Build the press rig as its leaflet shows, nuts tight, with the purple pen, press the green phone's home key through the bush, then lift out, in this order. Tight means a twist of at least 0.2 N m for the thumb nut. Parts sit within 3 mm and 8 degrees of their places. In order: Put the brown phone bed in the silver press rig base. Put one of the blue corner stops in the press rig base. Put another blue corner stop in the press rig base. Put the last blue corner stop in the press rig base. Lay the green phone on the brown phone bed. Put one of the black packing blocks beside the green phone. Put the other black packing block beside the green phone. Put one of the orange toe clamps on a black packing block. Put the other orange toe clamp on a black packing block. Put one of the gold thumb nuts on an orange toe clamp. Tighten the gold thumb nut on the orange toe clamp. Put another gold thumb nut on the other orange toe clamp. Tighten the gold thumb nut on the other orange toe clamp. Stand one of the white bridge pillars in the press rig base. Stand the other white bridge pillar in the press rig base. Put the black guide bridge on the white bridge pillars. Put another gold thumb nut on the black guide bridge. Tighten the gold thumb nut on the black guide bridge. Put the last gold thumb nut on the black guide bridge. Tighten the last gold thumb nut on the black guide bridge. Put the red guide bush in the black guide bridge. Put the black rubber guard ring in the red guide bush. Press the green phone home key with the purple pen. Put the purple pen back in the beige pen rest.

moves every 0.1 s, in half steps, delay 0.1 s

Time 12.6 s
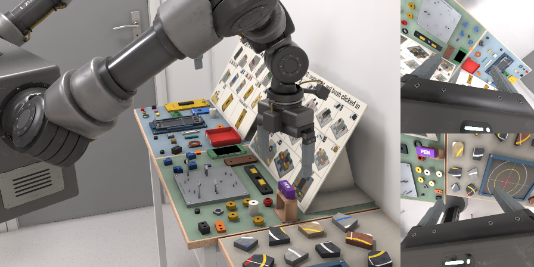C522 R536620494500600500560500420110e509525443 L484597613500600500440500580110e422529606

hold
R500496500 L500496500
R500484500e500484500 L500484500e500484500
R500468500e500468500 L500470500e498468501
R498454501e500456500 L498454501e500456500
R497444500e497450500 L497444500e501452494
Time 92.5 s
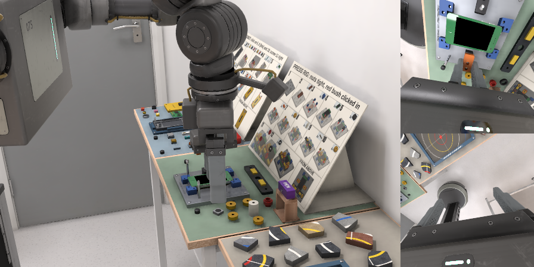C522 R501590425500600500498500400110e448495400 L501658559500600500597500524019e492559611

hold
hold
hold
L500500500
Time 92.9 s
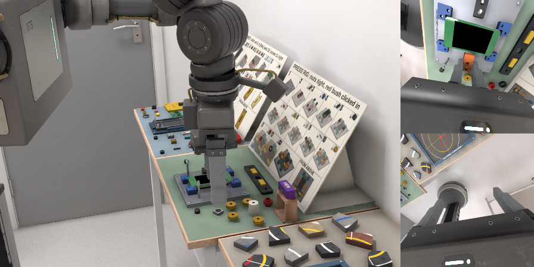C522 R501590425500600500498500400110e448495400 L501659560500600500597500524019e492559612

L500504497500498500500
L502508496
L500510497
L500510500
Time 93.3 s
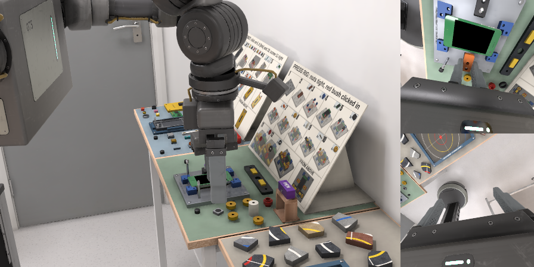C522 R501590425500600500498500400110e448495400 L501660560500600500597500525019e492560611

L498512501
L498514501
L500514500
L500512500
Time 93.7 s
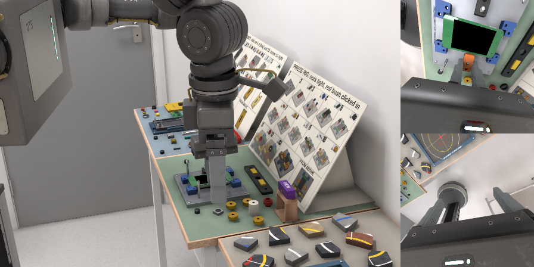C522 R501590425500600500498500400110e448495400 L501663560500600500597500525019e492562611

L500510500
L500510500
L500508500
hold
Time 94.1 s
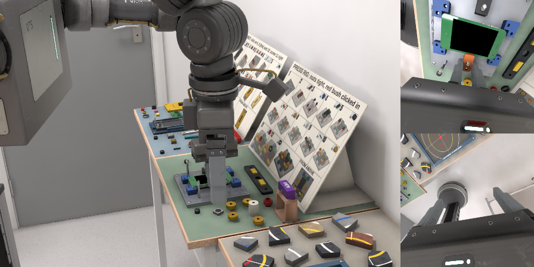C522 R501590425500600500498500400110e448495400 L501665560500600500597500525019e492563611

hold
L500502500500500500515
L500502500500500500507
hold
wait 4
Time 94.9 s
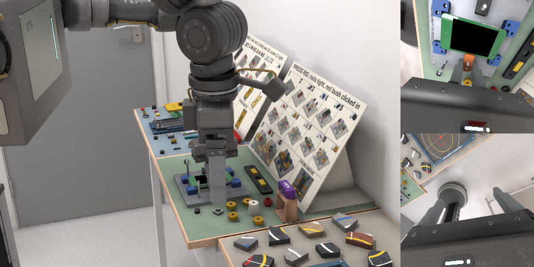C522 R501590425500600500498500400110e448495400 L501665560500600500597500525031e492564611

hold
hold
hold
L500494503500500500524
L501478514500496500500
